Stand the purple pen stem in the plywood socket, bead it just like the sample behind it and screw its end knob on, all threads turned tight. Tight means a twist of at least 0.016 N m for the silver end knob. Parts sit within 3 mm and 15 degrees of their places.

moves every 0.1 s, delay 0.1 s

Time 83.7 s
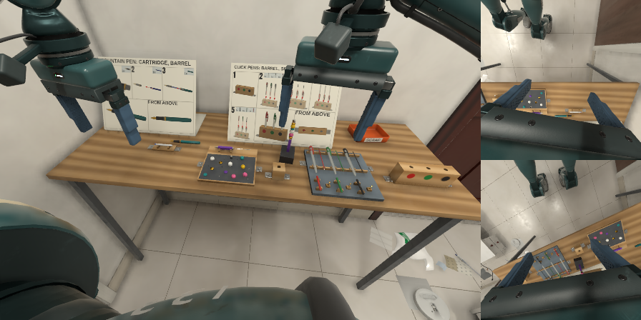C542 R532549317500600500406500535110e589523277 L437556324500600500406500535110e380510277 E520542

hold
E490502
E465508
E431517
E402524
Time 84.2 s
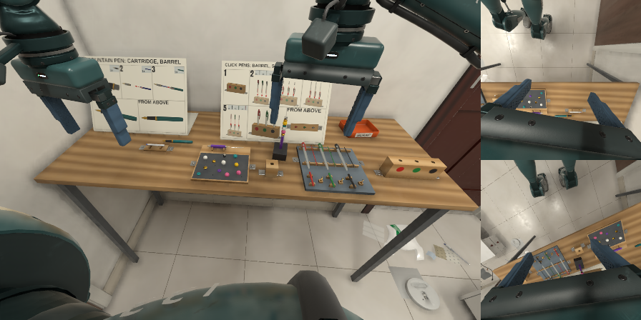C543 R525548319500600500404500529110e585523284 L430555319500600500404500528110e377510268 E516543

E387527
E394525
E419519
hold
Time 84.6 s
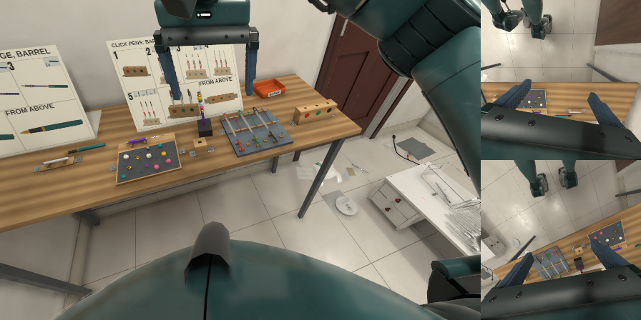C548 R487546323500600500401500489110e556520314 L400553287500600500401500489110e370508219 E493548

hold
hold
hold
hold
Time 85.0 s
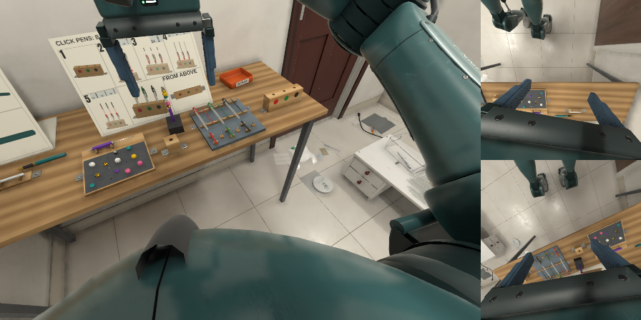C550 R472545321500600500404500473110e541519322 L391552271500600500404500473110e373507199 E484551

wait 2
B501501501
B504505504
B510512509
B516519515
B520525520
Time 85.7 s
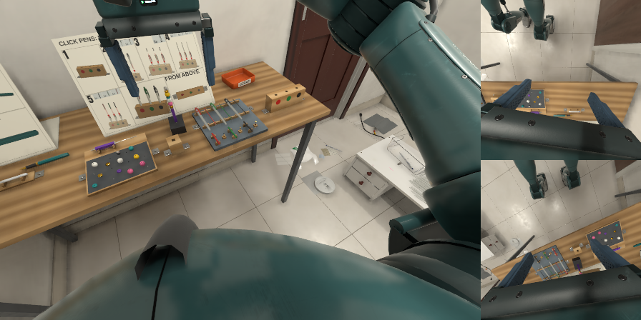C550 R472545321500600500404500473110e540520323 L391552271500600500404500473110e372507199 E484551

B524529524
B527533526
B528535528
B529537529
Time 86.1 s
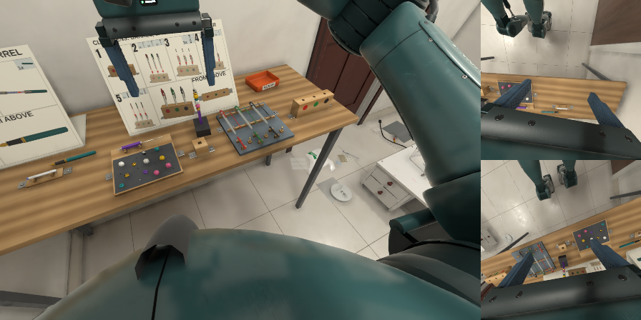C550 R472545321500600500404500473110e541519323 L391552271500600500404500473110e373507199 E484551

B529537529
B528535528
B526532526
B522527523
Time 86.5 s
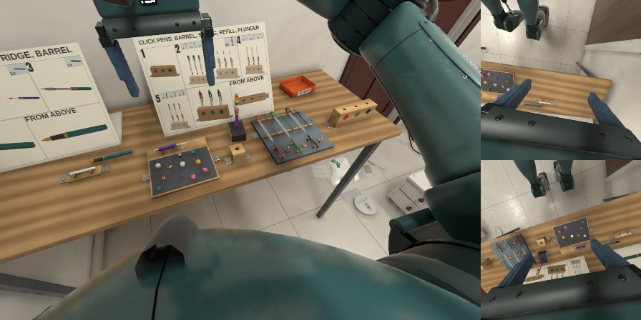C550 R472545321500600500404500473110e538519324 L391552271500600500404500473110e371507198 E484551

B519523519
B514517514
B509511508
hold
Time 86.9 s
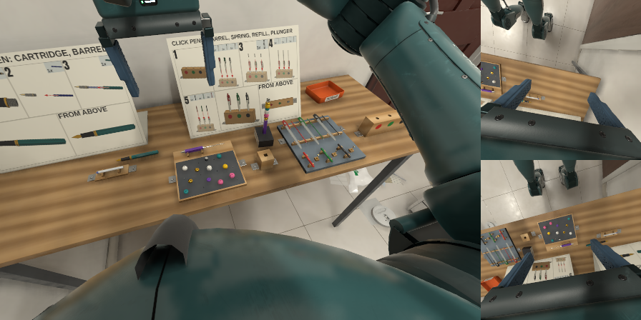C550 R472545321500600500404500473110e541519322 L391552271500600500404500473110e373507199 E484551

hold
R502501501500503500460 B500500500
R502507508502520500460e511484497
R502514515504539500460e517468492
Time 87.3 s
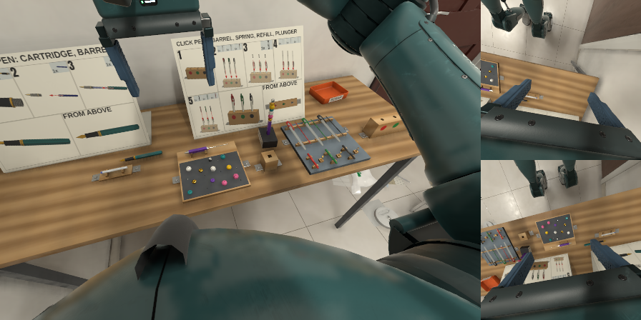C550 R472545321500600500404500474109e541519323 L391552271500600500404500473110e373507199 E484551

R505517518505549500460e514474493
R506518518504550500460e506490497
R505519517504550499460
R506519516504550498460
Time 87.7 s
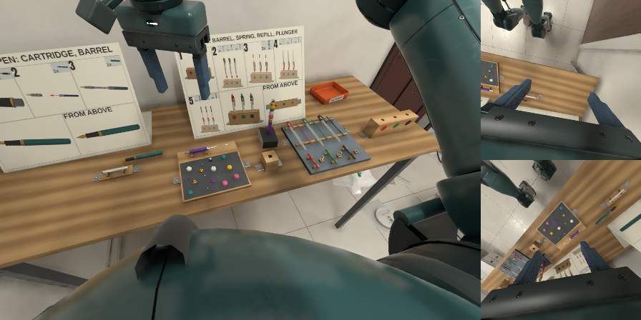C550 R474552328502600505407500537069e546511320 L391552271500600500404500473110e373507199 E484551

R506519514504551497462
R507519513503551496500
R506519513502550496500
R506519513501550496500
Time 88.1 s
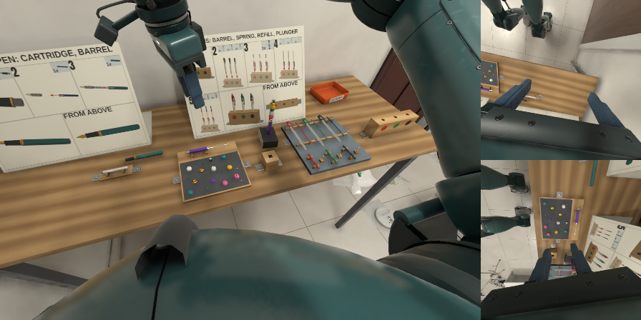C550 R476559333510599506448500585037e544511320 L391552271500600500404500473110e373507199 E484551

R505519512500550495500
R504520510500551495500e491506501
R503521509499550495500
R503521509499550496500
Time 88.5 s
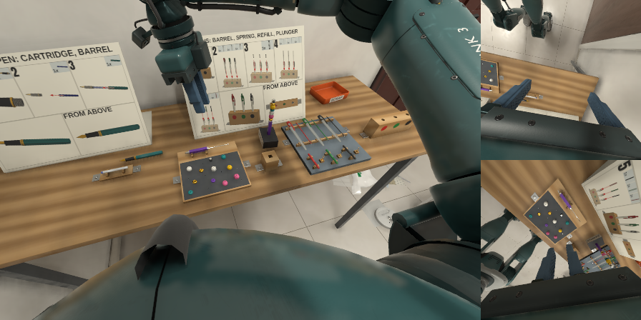C550 R478567338518598496519501598022e540514321 L391552271500600500404500473110e373507199 E484551

R502522509498551497500
R500522509497550497500
R499523508496550498500
R497522508496550499500
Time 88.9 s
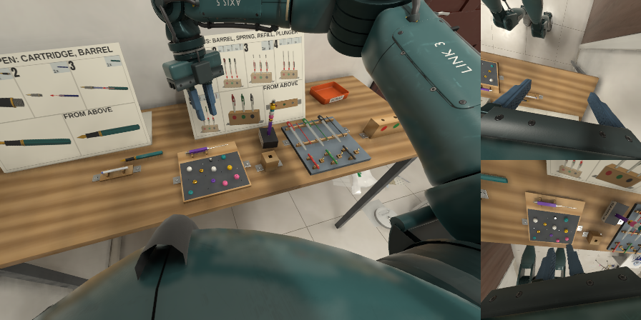C550 R479578342514597478585500553022e540520323 L391552271500600500404500473110e373507199 E484551

R497522509496551499500
R496522509495551500500
R495522508496550501500
R494522507496550502500
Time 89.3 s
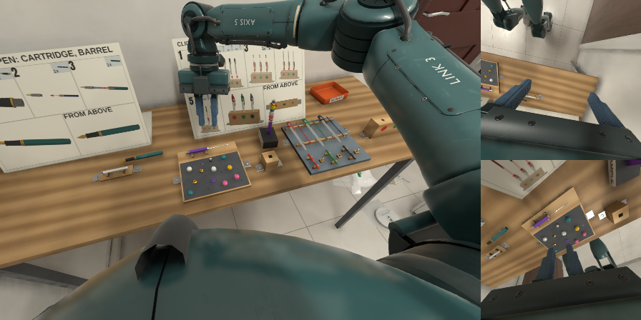C550 R478587346494595468598500482022e545527324 L391552271500600500404500473110e373507199 E484551

R493524507496550502500
R493524508497550503500
R491525508498547504500
R491526506498542504500
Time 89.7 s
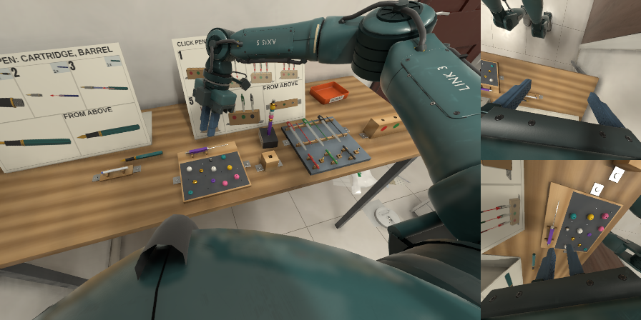C550 R475597349471593477562500422022e555530325 L391552271500600500404500473110e373507199 E484551

R491526503498525502500
R492523501499510501500
R494514500
R498505500
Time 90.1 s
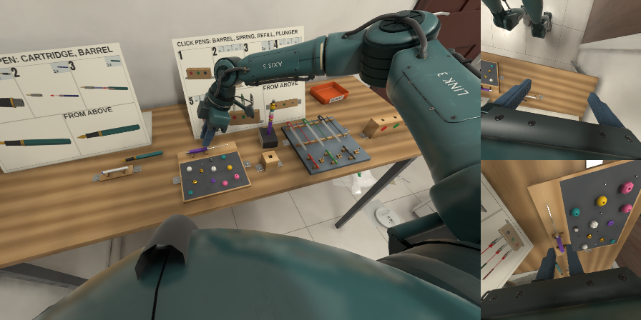C550 R471608351460591488527499404022e557533325 L391552271500600500404500473110e373507199 E484551

hold
hold
R496509500
R493517499501499499500
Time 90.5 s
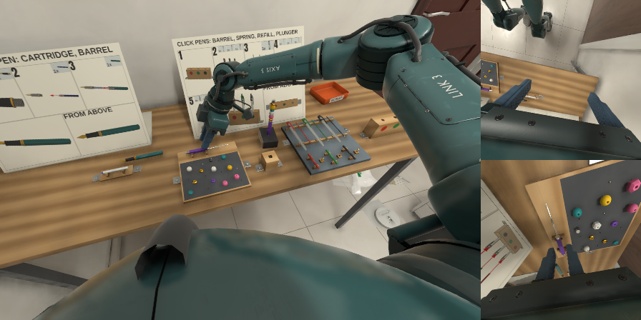C550 R471609351460591489526500404022e556534325 L391552271500600500404500473110e373507199 E484551

R492520498
R494516499
R497509500
hold
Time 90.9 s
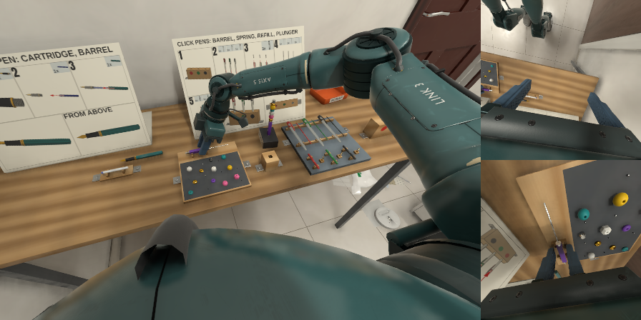C550 R468616351461591489527500404022e552538326 L391552271500600500404500473110e373507199 E484551

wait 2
R500499500500500500478
hold
R500500500
hold
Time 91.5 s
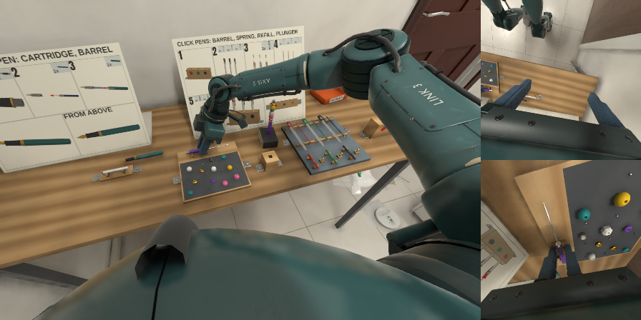C550 R468617351461591489527500404012e552538326 L391552271500600500404500473110e373507199 E484551

hold
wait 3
R502494500500497499500
R505484499501491496500
R510477498504481492500
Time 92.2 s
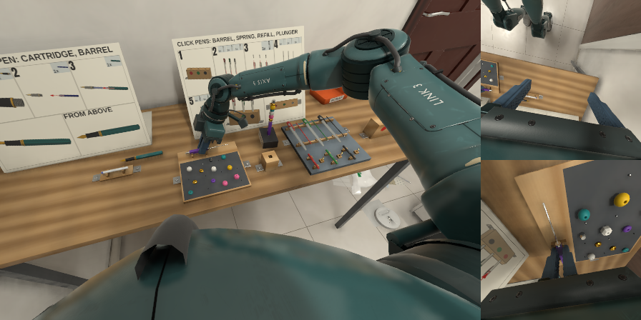C550 R468617351461591489528500404008e552538326 L391552271500600500404500473110e373507199 E484551

R516479497507471487500
R521482497510465485500
R523485498512463486500
R524486499514462487500
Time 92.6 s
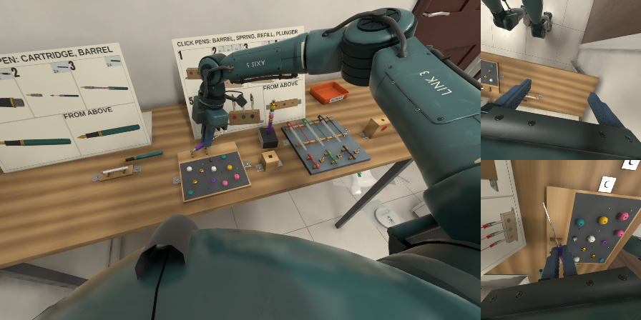C550 R474607349482597487562501421008e549531325 L391552271500600500404500473110e373507199 E484551

R524487499515462489500
R524488499516462491500
R523489500517462494500e519475494
R522489501518462497500
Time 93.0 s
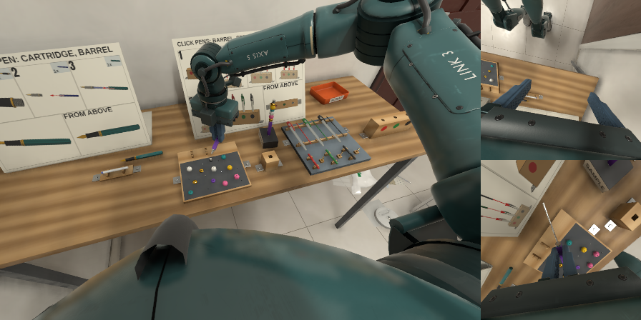C550 R484602349501600504594500466008e551522324 L391552271500600500404500473110e373507199 E484551

R522490500518463499500
R521490499518463502500
R519491499518463505500
R518491498517462507500
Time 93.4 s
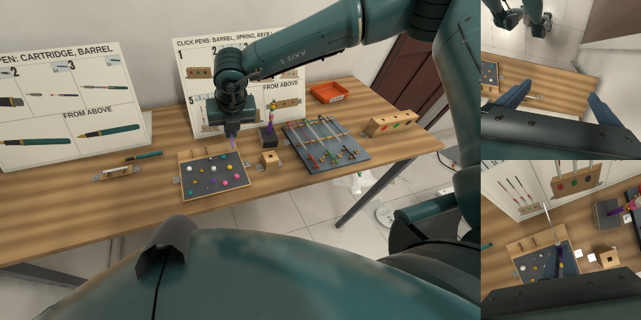C550 R493597349494595530598500521008e565514320 L391552271500600500404500473110e373507199 E484551

R518492496515462509500e564518482
R518492495514463511500e567526476
R517493495512465513500e564528470
R515494494509468512500e550523470
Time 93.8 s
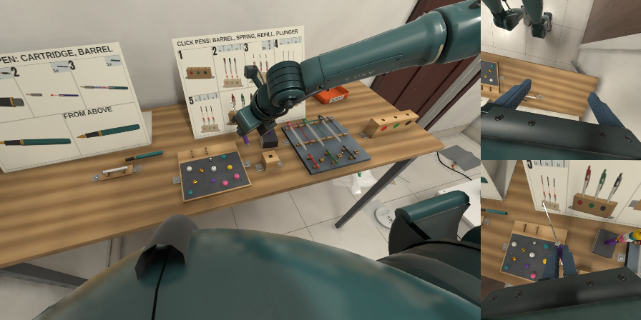C550 R501594347462584539572500569008e590519312 L391552271500600500404500473110e373507199 E484551

R512495495507474511500e534514475
R510497495505479509500e525512480
R509497496504481508500e519519484
R510498496503481508500e520526483
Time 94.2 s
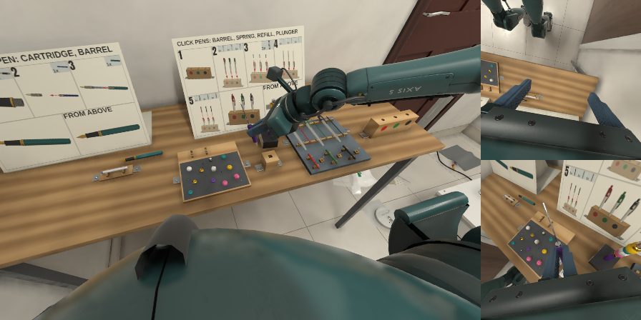C550 R506592345437572528541501591008e606527302 L391552271500600500404500473110e373507199 E484551

R510499495502480509500e515529486
R510499494502480510500e511527488 Le500500499
R510498494502479510500e506524491
R513500493501477511500e502521496
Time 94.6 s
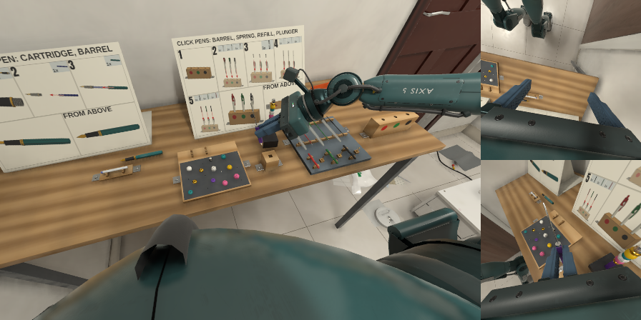C550 R511591343423562511515501599008e613538295 L391552271500600500404500473110e373507199 E484551

R517503490499472514500
R518506490498472514500
R514511493499483509500
R509513497
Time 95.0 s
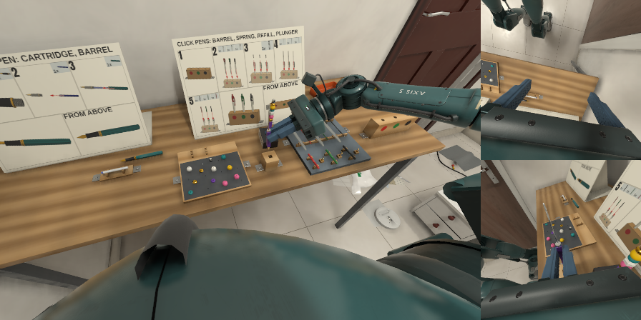C550 R517592340414549484483501598008e612546296 L391552271500600500404500473110e373507199 E484551

R505509499
R502503499500500500500
R500501500
hold
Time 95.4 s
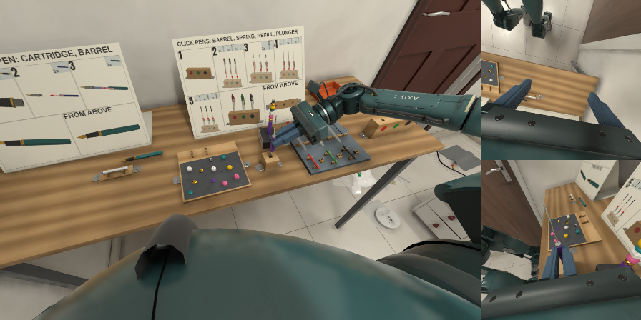C550 R520596339414545476473500596008e612548296 L391552271500600500404500473110e373507199 E484551

R500501500500500501500
R500502500500500503500
R500503500499500505500
R500505499
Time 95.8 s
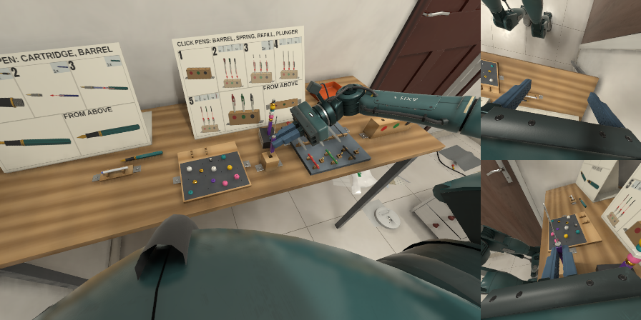C550 R520596339413544476473500596008e612548296 L391552271500600500404500473110e373507199 E484551

R500505499
R499505499
R499505500
R500506500
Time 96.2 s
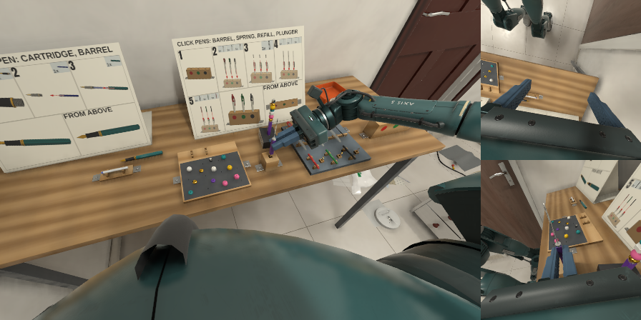C550 R520598338412540475473500596008e611550296 L391552271500600500404500473110e373507199 E484551

R500505500
R500504500
R500504500
hold
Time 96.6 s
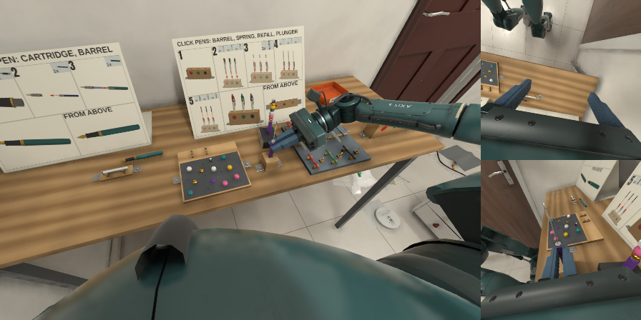C550 R520600338412540475473500596008e611551297 L391552271500600500404500473110e373507199 E484551

R500502500
R500502500
R500503499
R500504499
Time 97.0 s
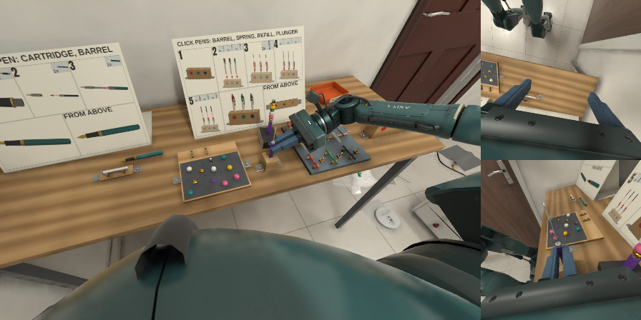C550 R520601338412540475473500596008e611551297 L391552271500600500404500473110e373507199 E484551

R500505499
R500505500
R500505500
R501505500
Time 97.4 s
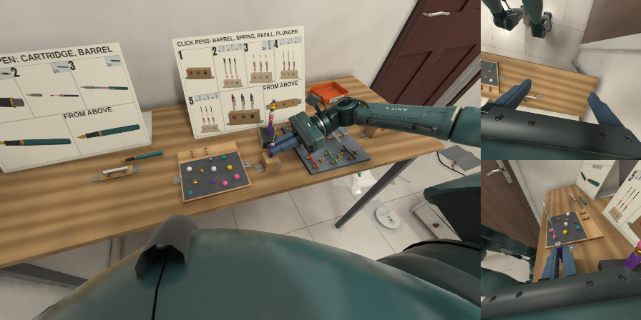C550 R520603338412540475473500596008e610552297 L391552271500600500404500473110e373507199 E484551

R501506500
R500506500
R500506500
R500505500
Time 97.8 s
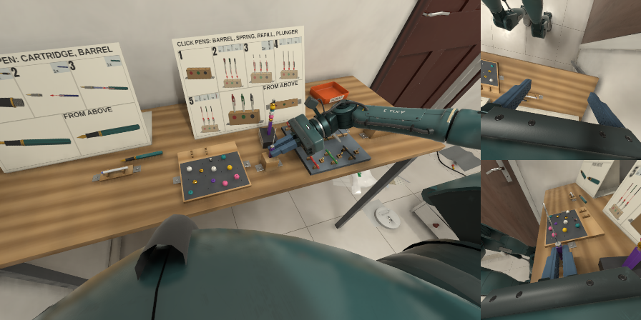C550 R520605338412540476473500596008e610553297 L391552271500600500404500473110e373507199 E484551

R501504500
hold
hold
hold
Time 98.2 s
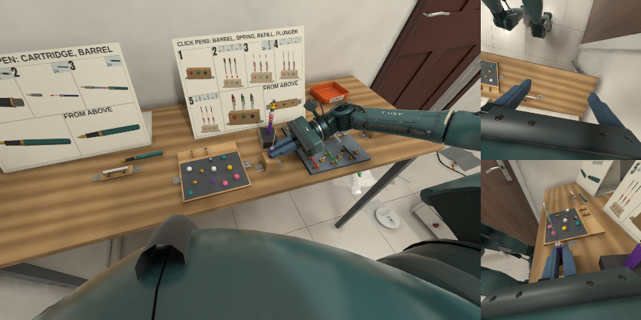C550 R520607338412540475473500596008e610553297 L391552271500600500404500473110e373507199 E484551

R500501500500500500515
R500501500500500500513
hold
hold
R503497500500499499500
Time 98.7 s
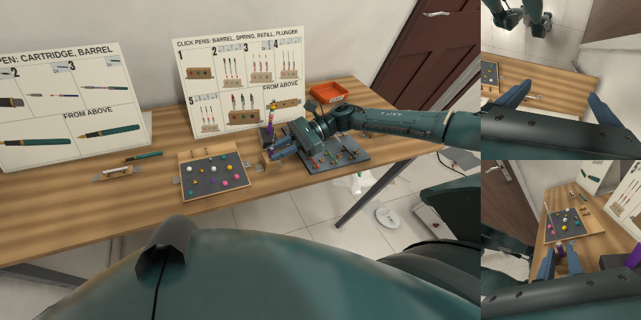C550 R520607338412540475473500596021e609554297 L391552271500600500404500473110e373507199 E484551

R508492502501498498500
R512483502502494495500
R509470502504488489500
R502460499507483485500e492475514
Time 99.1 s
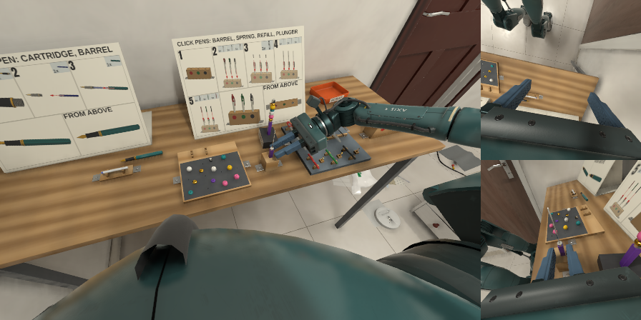C550 R523604339414543472469499595021e610551297 L391552271500600500404500473110e373507199 E484551

R489456496509479483500
R478459493510478482500
R466467492511478482500
R458474492513478484500
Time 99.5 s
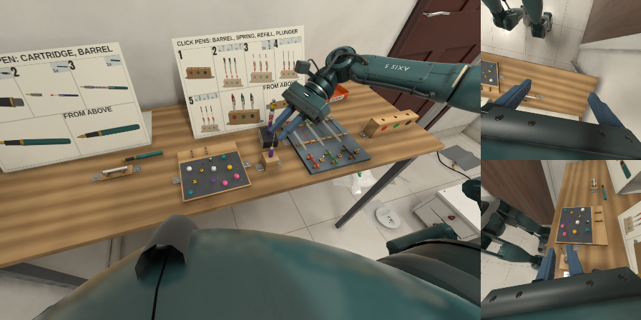C550 R519587338437565458444499583021e604541305 L391552271500600500404500473110e373507199 E484551

R454483492515478485500
R452491492516479487500
R450499493516479488500e439479523
R450507493517478489500e436481518
